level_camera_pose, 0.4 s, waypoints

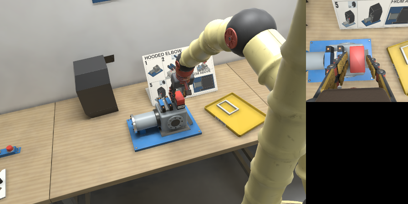R 59 768 954, -10 92 38, 97 -1 26, 52. Base. Camera 969, -6 64 77, 100 9 0
R515692489490592538597499526052 B500500500

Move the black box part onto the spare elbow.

R512679489488592537599510506052
